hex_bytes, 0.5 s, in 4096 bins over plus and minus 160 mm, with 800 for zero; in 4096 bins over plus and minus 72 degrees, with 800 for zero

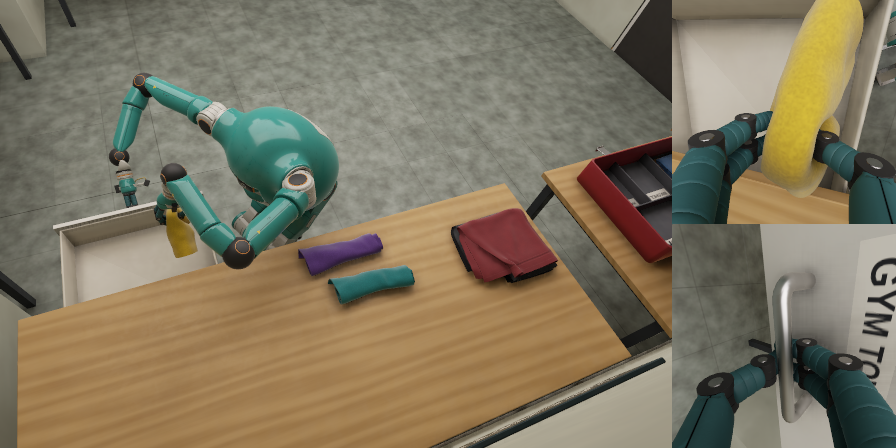R -669 1453 957, 27 64 -72, 23 -77 -60, 0, tips 0 -3 143, 12 0 144, -12 1 144. L -454 1232 804, -26 97 -2, 90 25 36, 19, tips 0 23 146, 12 -14 147, -12 -13 147. Base. Camera 2130, 7 83 55, 100 -8 0

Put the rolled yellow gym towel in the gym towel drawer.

800800800800800800FFF8008008008008008008008008007AB7B88EB7DC7F87FEE11800800800800800800800800800800800800
